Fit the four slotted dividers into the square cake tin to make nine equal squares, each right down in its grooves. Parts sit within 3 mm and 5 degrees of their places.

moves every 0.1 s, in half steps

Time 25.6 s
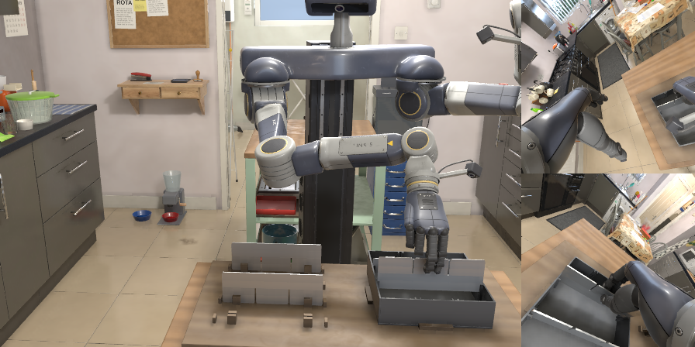C516 R583615485499600491489491401000t515539624i524551626m506552625r490543556l478542551e512580542 L633554498500600500492500600096t515512623i521394624m504394625r487393622l472396602e667551574

R496498503
R498500500
R496512501
R496524503
R496530503
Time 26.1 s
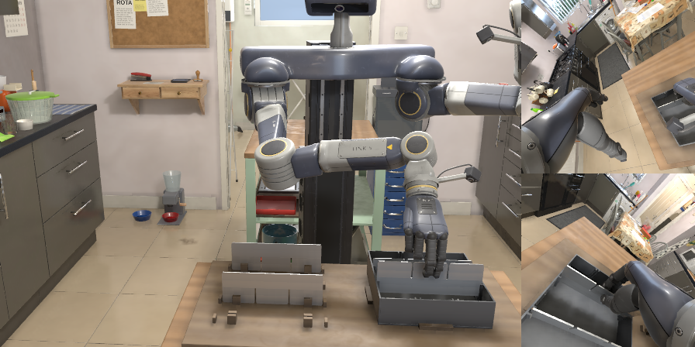C516 R583619485499600491489491401000t515539624i524551626m506552625r490543556l478542551e512581543 L633554498500600500492500600096t515512623i521394624m504394625r487393622l472396602e667551574

R498530502e498508502
R498524502
R496514503
hold
hold
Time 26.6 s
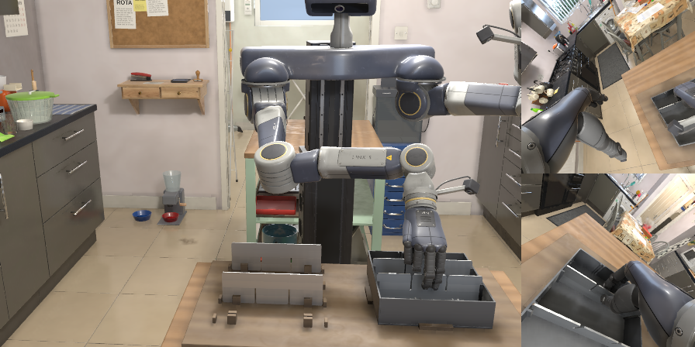C516 R583624485499600491489491401000t515539624i524552626m506552625r490543556l478542551e512583543 L633554498500600500492500600096t515512623i521394624m504394625r487393622l472396602e667551574

R498502502t501509497i499495498m500495498
Rt500503499i500498499m500498499
Rt500499500i500501500m500501500
Rt500498500i500502500m500502500
Rt500497500i500503500m500503500
Rt500496500i500504500m500504500
Rt500490500i500512500m500511500r500498504l500498504
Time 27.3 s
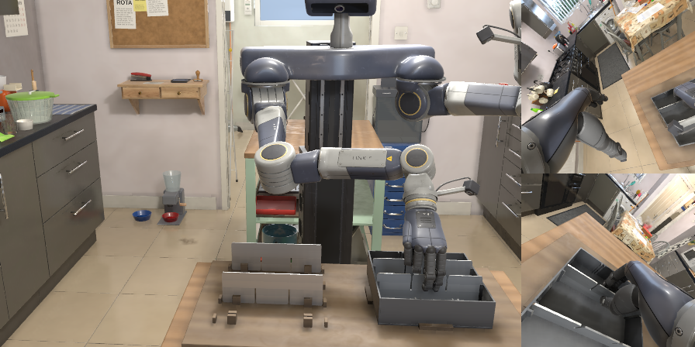C516 R583625485499600491489491401005t515536624i524555625m506556626r490543556l478542551e512583543 L633554498500600500492500600096t515512623i521394624m504394625r487393622l472396602e667551574

Rt500493500r500499503l500499503
R496496501r500498506l501498505
R496482501r500500504l500500503
R496462503i499500500r500500504l500500503
R497440505r500500502l500500502
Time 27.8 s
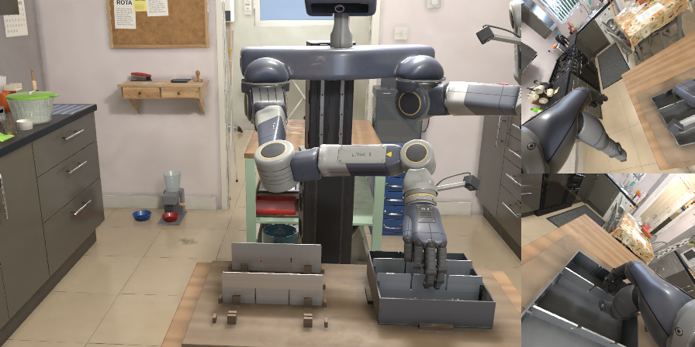C516 R583621485499600491489491401022t515529624i524565625m506565626r490541563l478540557e512582543 L633554498500600500492500600096t515512623i521394624m504394625r487393622l472396602e667551574

R491426508r500500502
R463438521r500500502l501500501e468478493
R431462536l501500501e435494497
R413484548r500499501
R406498553r500499501l500499501
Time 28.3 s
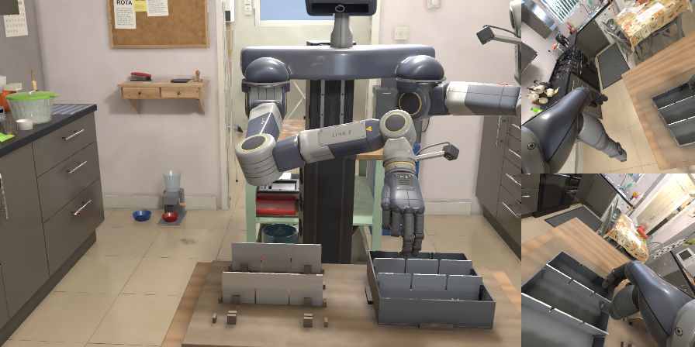C516 R571608492499600490489490401022t515528624i523565625m506565626r490541565l479540559e499579542 L633554498500600500492500600096t515512623i521394624m504394625r487393622l472396602e667551574

R406502553
R408504553502500502500e414524529
R408504553e415520535
R406504553e416518541
R406504555e417522549
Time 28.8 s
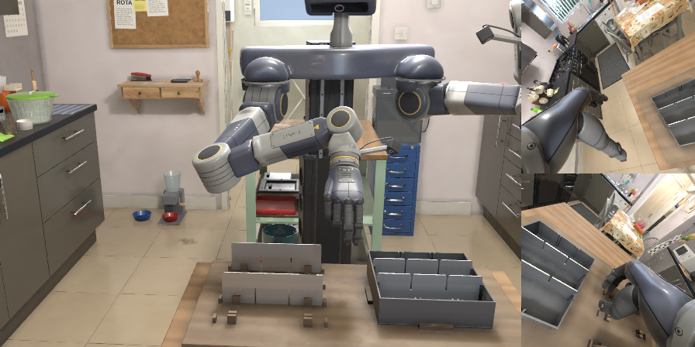C516 R545608505499600490489490401022t515528624i523565625m506565626r490540566l478539559e475586551 L633554498500600500492500600096t515512623i521394624m504394625r487393622l472396602e667551574

R406504553e419522559
R406504553e421522569
R408504553e424520576
R410506552e429520585
R415510549e439522592
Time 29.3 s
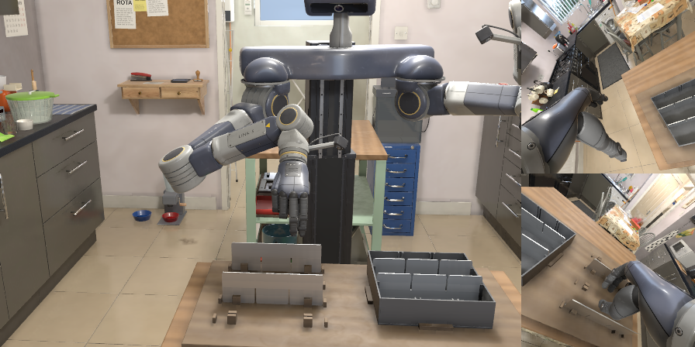C516 R522609518499600491489490401022t515528624i523565625m506565626r490540566l478539559e454592571 L632554498500600500492500600096t515512623i521394624m504394625r487393622l472396602e667551574

R439522535e459524580
R467536520502502500500e480524558
R485530509
R496518503
hold
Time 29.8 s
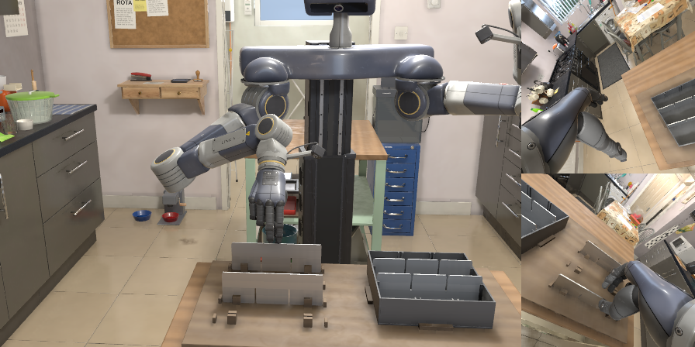C516 R511616524499600491488491401022t515528624i523565625m506565626r490540566l478539559e448597586 L632554498500600500492500600096t515512623i521394624m504394625r487393622l472396602e667551574

hold
hold
R501516504t500505500i500495500m500494500
R503532506
R503534504t500505500i500495500m500494500
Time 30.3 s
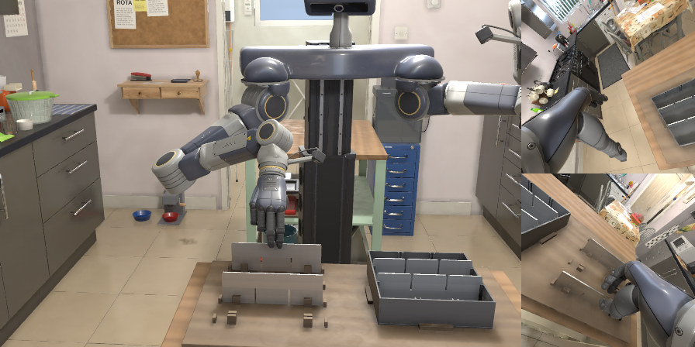C516 R511620525499600492488492401014t515532624i523561626m506561626r490540566l478539559e448599588 L632554498500600500492500600096t515512623i521394624m504394625r487393622l472396602e667551574

R500526502t500504500i500495500m500494500
R500518502t500504500i500495500m500494500
R500510502t500504500i500494500m500494500
R498506502t500504500i500494500m500495499
Rt500505500
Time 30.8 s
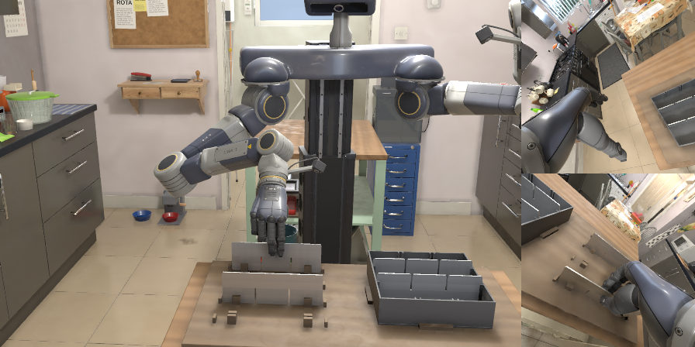C516 R511625525499600491488491401001t515537625i524554626m506553626r490540566l478539559e448601590 L632554498500600500492500600096t515512623i521394624m504394625r487393622l472396602e667551574

R500500502t500502499i500498499m500498499
Rt500506498i499497498m500496498r500500499l500500499
R500500502t501510496i499496498m500494497r500500497l501500497
Rt501511496i499496498
Rt501511496i499495498m499494497r500500497l501501497
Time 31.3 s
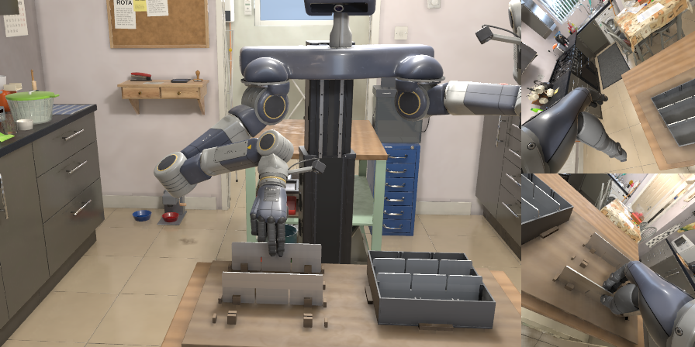C516 R511625524499600492488491401000t515539624i523552625m507552625r490540563l479539557e448601590 L632554498500600500492500600096t515512623i521394624m504394625r487393622l472396602e667551574

Rr500500497l501501497
Rr500500497
R503500504r500500497l500500498
hold
Rr500501497l500500498
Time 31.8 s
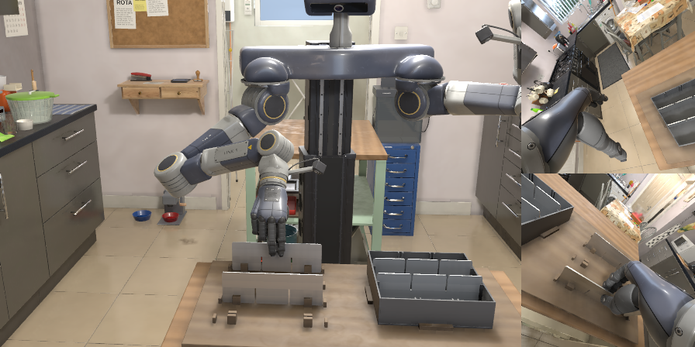C516 R511625525499600491488491401000t515539624i524552625m506552625r490540559l479540553e449602590 L632554498500600500492500600096t515512623i521394624m504394625r487393622l472396602e667551574

hold
hold
R500494502r499501499l500501499
R500488502
R500474502
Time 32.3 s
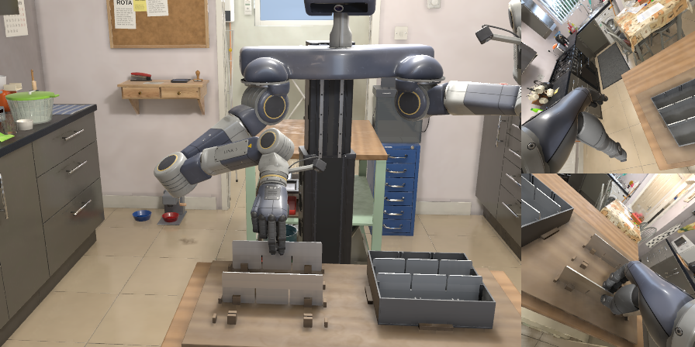C516 R512624525499600491488491401000t515539624i524552625m506552625r490542557l479541551e449601590 L632554498500600500492500600096t515512623i521394624m504394625r487393622l472396602e667551574

R498458502500498500500t502511497r500501499l500501499e496476476
R498436500500488500500e488464476
R500422500500478500500e484458476
R508422499500468500500e486458478
R520432497500464500500e492462475
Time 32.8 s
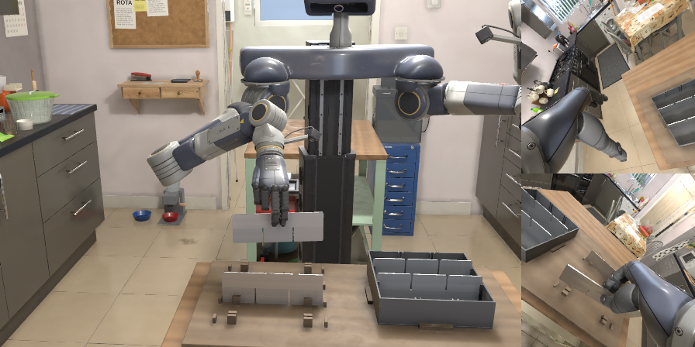C516 R513605524500600492507492401000t515539624i524552625m506552625r490542556l478542551e446592584 L632554498500600500492500600096t515512623i521394624m504394625r487393622l472396602e667551574

R540452487500462500500e504470465
R557474480498462500500e515478457
R571488474498462500500
R576496473498462500500
R580500472498462500500
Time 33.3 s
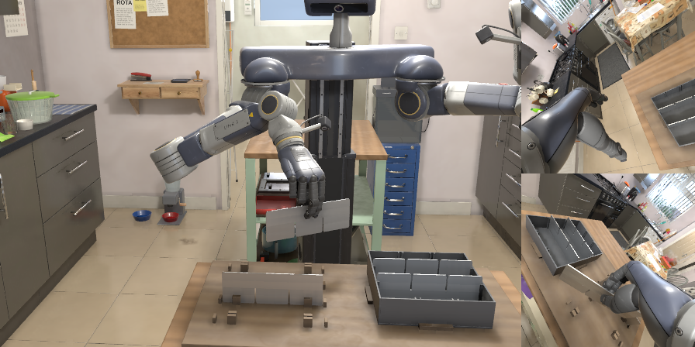C516 R528600518502600492539491408000t515539624i524552625m506552625r490542556l478542551e450586571 L632554498500600500492500600096t515512623i521394624m504394625r487393622l472396602e667551574

R580500472498464500500
R578498472498464500500e540486450
R578498472498462500500e541486454
R578500472498462500500e549488455
R578500472498462500500e553490456
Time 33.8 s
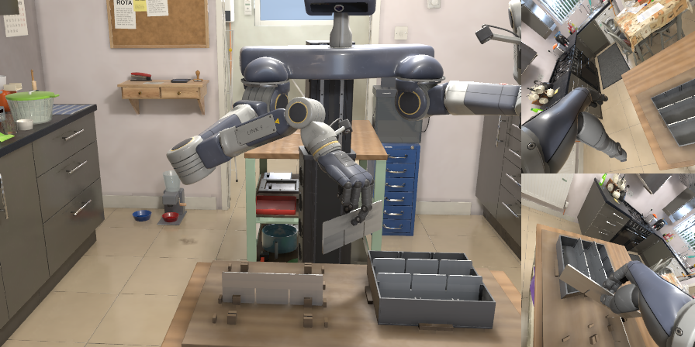C516 R553600509504600492572491431000t515539624i524552625m506552625r490542556l478542551e463583558 L632554498500600500493500600096t515512623i521394624m504394625r487393622l472396602e667551574

R578498470498462500500e556490458
R578498470498462498500e562488459
R578498472498464498500e567488462
R578498472498464500500e571488465
R578498472498462500500e579484466
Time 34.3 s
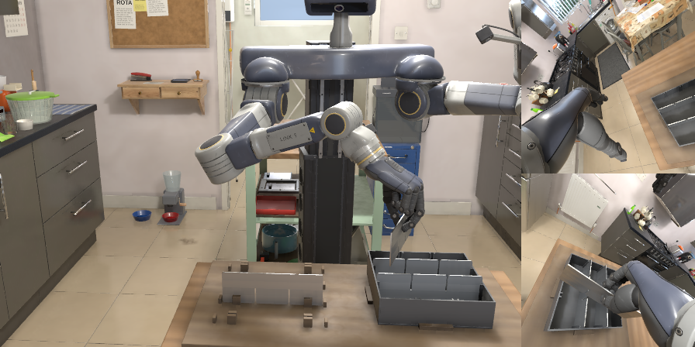C516 R575600500506600493592492461000t515539624i524552625m506552625r490542556l478542551e480579547 L632554498500600500492500600096t515512623i521394624m504394625r487393622l472396602e667551574

R578498472498462500500e582484472
R573500473498466500500e585484477
R563502477498470498500e578486484
R544510484498478498500
R525518492498486500500
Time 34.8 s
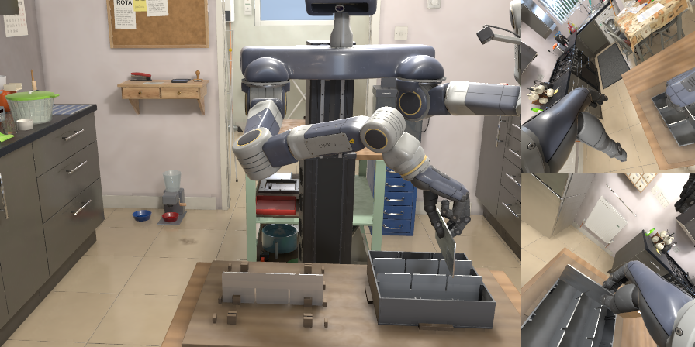C516 R592602494507600494599492487000t515539624i524552625m506552625r490542556l478542551e501575541 L633554498500600500492500600096t515512623i521394624m504394625r487393622l472396602e667551574

R510516498
R502508502t501512496i499496499r500501500
hold
R496500503
hold
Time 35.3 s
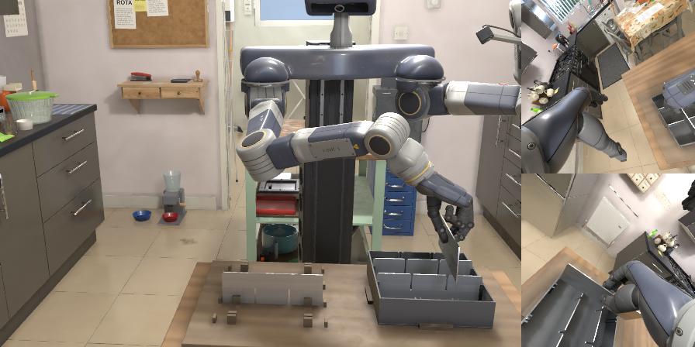C516 R593604494507600494599492489000t515539624i524552626m506552625r490543556l478542551e503576541 L633554498500600500493500600096t515512623i521394624m504394625r487393622l472396602e668551574

hold
hold
hold
hold
R496498503
hold
R496498503
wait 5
R496498501500494500500
R494500499502490500500
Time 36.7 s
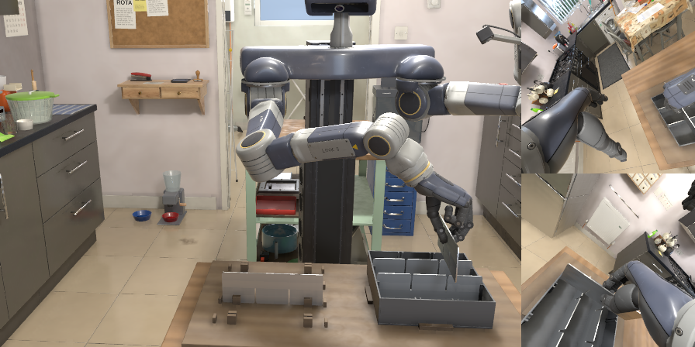C516 R593604493507600494599492489000t515539624i524552626m506552625r490543556l478542551e504576541 L633554498500600500492500600096t515512623i521394624m504394625r487393622l472396602e667551574

R492500499504490499500
R492502501502492500500
R494508503
R496516503500498502500
R498520502
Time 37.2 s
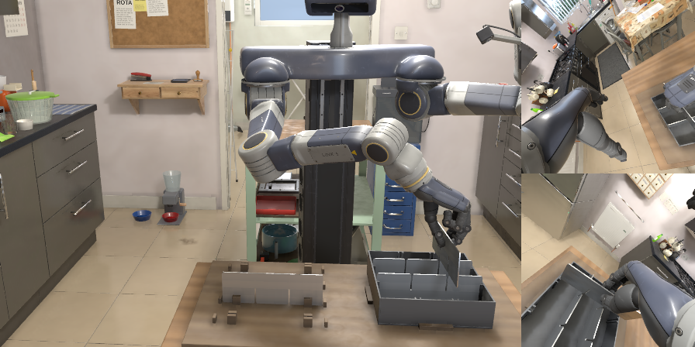C516 R592607493507600497600492496000t515539624i524552626m506552625r490543556l478542551e505576541 L633554498500600500492500600096t515512623i521394624m504394625r487393622l472396602e668551574

R498520502500500500500
R496516503
R496512503
R499508506i499494498m500495498
R500504510
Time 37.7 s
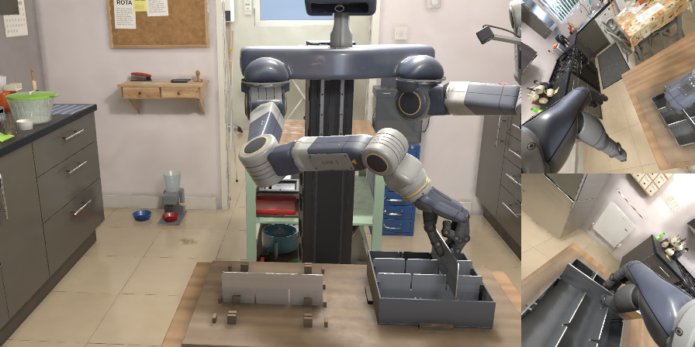C516 R592611493507600497600493496000t515539624i524552626m506552625r490543556l478542551e505579542 L633554498500600500492500600096t515512623i521394624m504394625r487393622l472396602e668551574

R497502509504500499500
R496504503506500499500
R498508498506500499500
R500510498506500499500
R498512500
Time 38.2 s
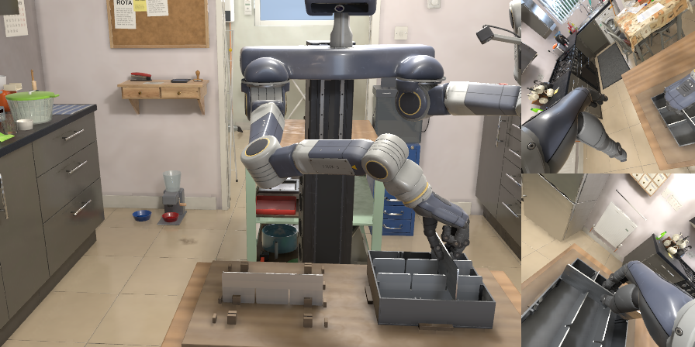C516 R592614493508600501600492496000t515539624i524552626m506552626r490543556l478542551e506580542 L633554498500600500492500600096t515512623i521394624m504394625r487393622l472396602e668551574

R496512501
hold
R498500502
hold
hold
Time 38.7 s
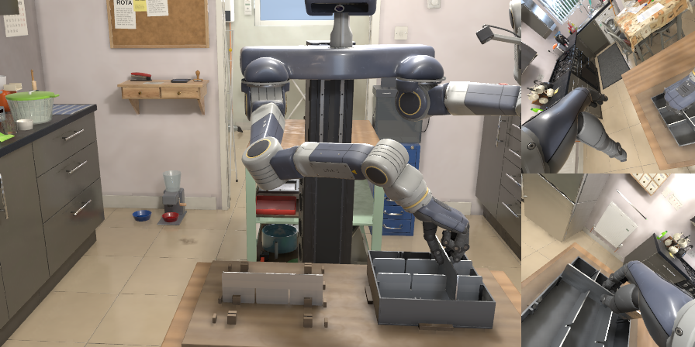C516 R592615493508600502600492496000t515539624i524552626m506552626r490543556l478542551e506580542 L633554498500600500492500600096t515512623i521394624m504394625r487393622l472396602e668551574

R498512502
R498524500
R498532500e504508501
R498530502
R496522503
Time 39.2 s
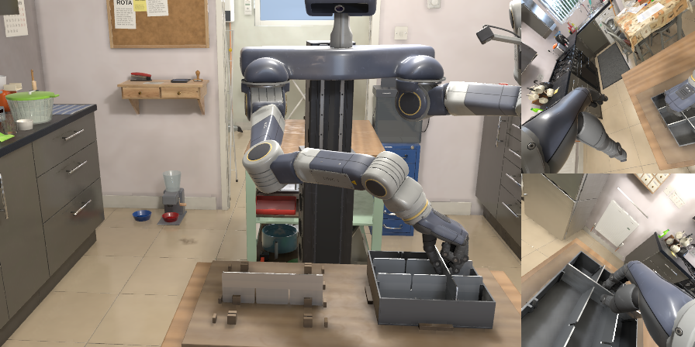C516 R592622493508600502600492496000t515539624i524552626m506552626r490543556l478542551e507583543 L633554498500600500492500600096t515512623i521394624m504394625r487393622l472396602e667551574

R496514503
hold
hold
hold
hold
R498502502t500507498i499497499m500498499
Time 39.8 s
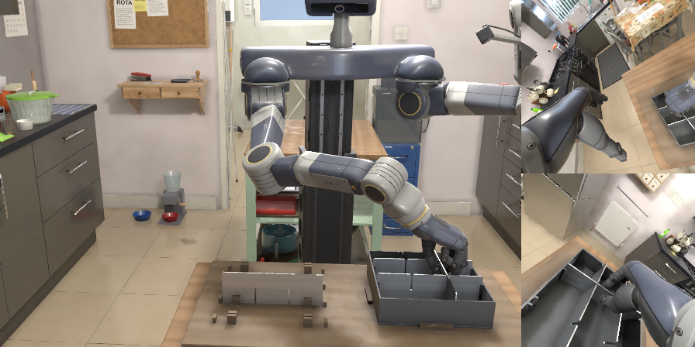C516 R592624493508600502600492496000t515539624i524552626m506552626r490543556l478542551e507584543 L633554498500600500492500600096t515512623i521394624m504394625r487393622l472396602e667551574

Rt500501500i500499500m500499500
Rt500499500i500501500m500501500
Rt500497500i500503500m500503500
Rt500497500i500505500m500504500
Rt500493500i500509500m500508500r500499502l500499501
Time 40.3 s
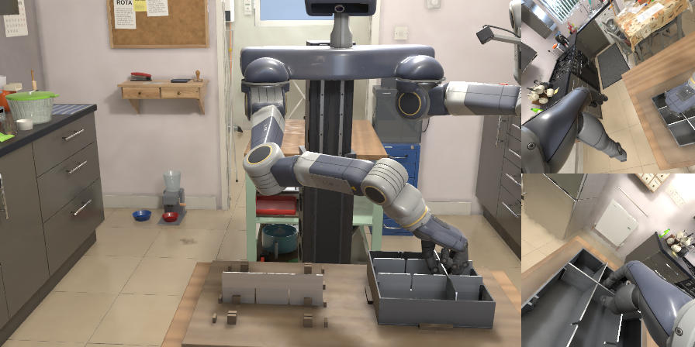C516 R592624493508600502600492496002t515537625i524554626m506554626r490543556l478542551e507584543 L633554498500600500492500600096t515512623i521394624m504394625r487393622l472396602e667551574

Rt500492500i500511500m500511500r500498503l500499503
Ri499508500r500497504l501498506
R499486504r500499506
R498470502
R496454503500504500500r500500504l500500502
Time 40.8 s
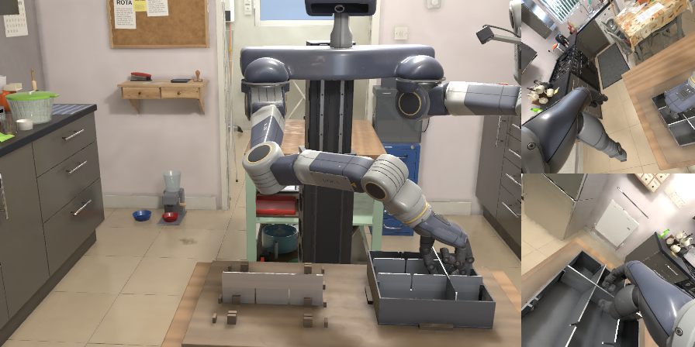C516 R592621493508600502600492496022t515529625i524566626m506565626r490541563l479539557e507583543 L633554498500600500492500600096t515512623i521394624m504394625r487393622l472396602e667551574

R496442503500510500500l500500502
R490440502500520500500r500500502
R478450504500530500500l500500502e463482496
R460466503500534500500e445490501
R441482500500536500500e437502509
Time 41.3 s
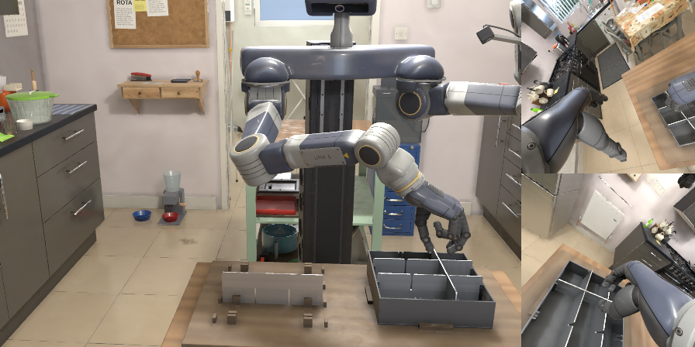C516 R588608493508600500596492475022t515528625i524566626m506566626r490541566l478539559e498578542 L633554498500600500493500600096t515512623i521394624m504394625r487393622l472396602e667551574

R431496500500536500500e434512516
R425500499500536500500e432512520
R423502499500536500500e435510521
R423502499500534500500e439506523
R425502499500534500500e446510526
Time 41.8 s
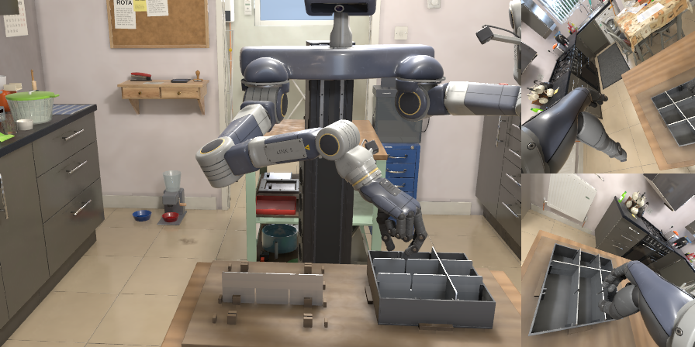C516 R570608492508600497584492446022t515528625i524566626m506566626r490541566l478539560e479581548 L633554498500600500492500600096t515512623i521394624m504394625r487393622l472396602e667551574

R425500499500536502500e450508527
R425500501500536502500e454508526
R425502501500536500500e456508528
R423502499500536500500e458506530
R423500499500534502500
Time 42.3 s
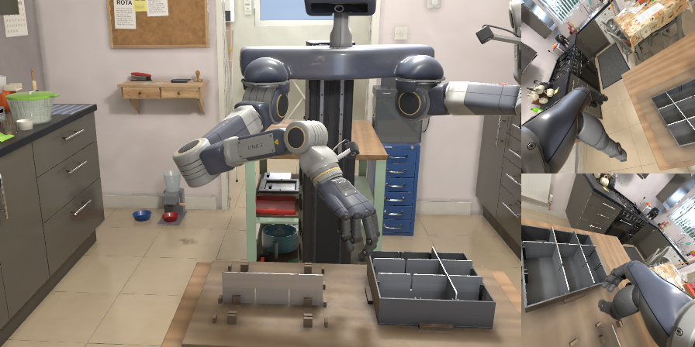C516 R547609491506600494558492419022t515528625i524566626m506566626r490541566l478539560e465584556 L632554498500600500493500600096t515512623i521394624m504394625r487393622l472396602e667551574

R425502499500534502500
R425502499500536500500
R425502499498536500500
R425500499498536502500e472500525
R425502499500536502500e475496523
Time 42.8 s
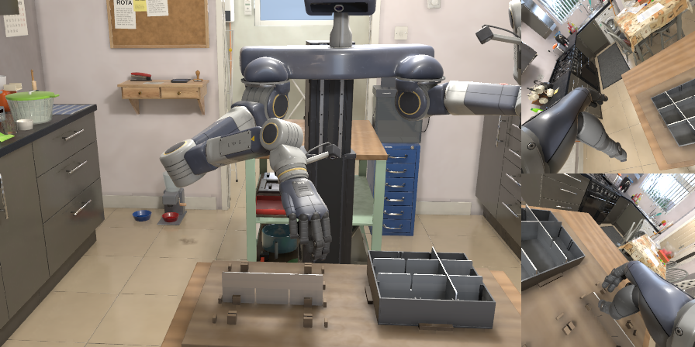C516 R528609490504600492531491405022t515528625i524566626m506566626r490541566l478539560e457586564 L632554498500600500492500600096t515512623i521394624m504394625r487393622l472396602e667551574

R425500499500534500500e479500522
R433508499500534500500
R443516500500534502500
R460524501500530502500
R478528500500522500500
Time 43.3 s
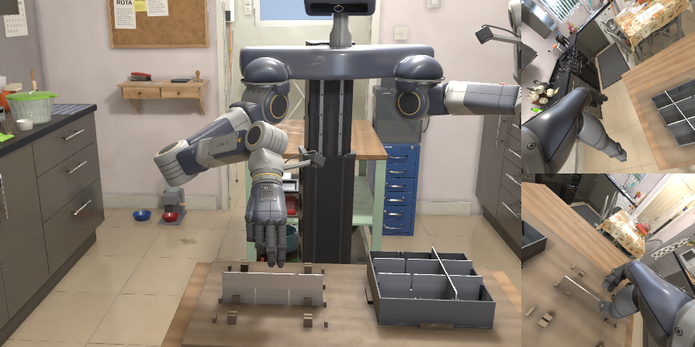C516 R509613489500600492496492400022t515528625i524566626m506566626r490541566l478539560e453588570 L632554498500600500492500600096t515512623i521394624m504394625r487393622l472396602e667551574

R492524501500514500500
R498516502500508502500
R500506502
R500502502
hold
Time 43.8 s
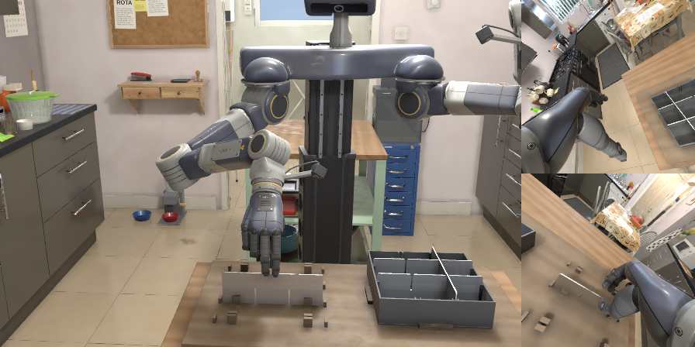C516 R508617489499600492489492401022t515528625i524566626m506566626r490541566l478539560e454591570 L632554498500600500492500600096t515512623i521394624m504394625r487393622l472396602e667551574

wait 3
R500498502
R502498502
hold
hold
R498500502t500502500i500497500m500498500
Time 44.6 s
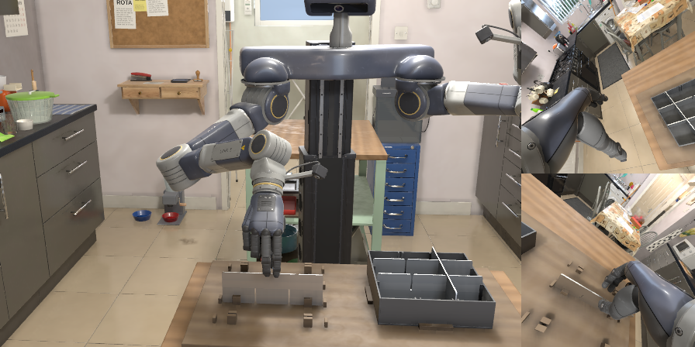C516 R508617489499600492489492401022t515528625i524566626m506566626r490541566l478539560e454591570 L632554498500600500492500600096t515512623i521394624m504394625r487393622l472396602e667551574

R499512504500502500500t500506500i500493500m500494500
R499526504e501510506
R499530504t500506499i500493499m500494499e501510508
R498526502t500505499i500493499m500494499e501512508
R500518502t500505500i500494500m500494500e503510504
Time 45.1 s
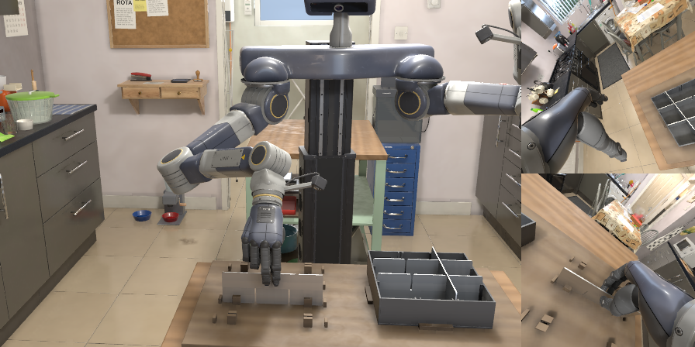C516 R508624489499600492488492401004t515537624i524555625m506556625r490541566l478539560e454593572 L632554498500600500493500600096t515512623i521394624m504394625r487393622l472396602e667551574

R500510502i500495500m500495500e502506502
R500504502t500503500i500496500m500495500e502502500
R500502502t500501499i500498499m500499499e502502500
Rt500506498i499497499m500498499r500500499l501500499e502500498
R500500502t501510497i499496498m500497498r500500497l501500497
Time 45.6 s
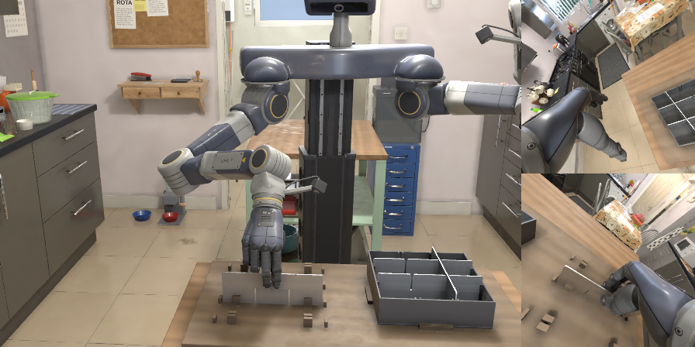C516 R508625489499600492488492401000t515538624i524552626m506553625r490541566l479539560e454594572 L632554498500600500492500600096t515512623i521394624m504394625r487393622l472396602e667551574

Rt501512496i498495498m500496498
Rm499495497r500500497l501500497
Ri498494498r500500497l501500498
R500494502l500500498
R498488502r500500497l500500498
R500472502
